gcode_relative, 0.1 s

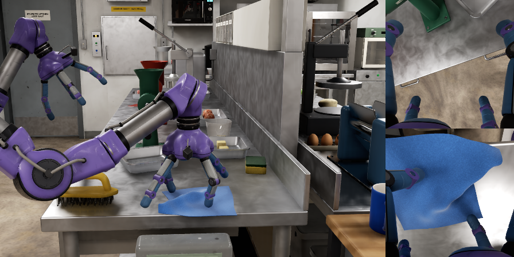R 622 -425 898, 1 0 -100, -1 100 0, 116, tips 0 -71 178, 146 0 157, 0 65 178, -146 0 158. L 629 153 1092, 47 -23 -85, -37 -93 5, 195, tips 0 110 179, 110 0 179, 0 -110 179, -110 0 179. Camera -88 -1166 1308, 68 70 -22, 71 -70 0

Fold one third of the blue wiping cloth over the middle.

T1 G91 G1 X1.4 Y1.3 Z-0.9 A0.0 B0.4 C0.3 S187.6
T1 M100 (thumb) 0.0 11.0 3.9
T1 M100 (middle) 0.0 5.7 -1.7
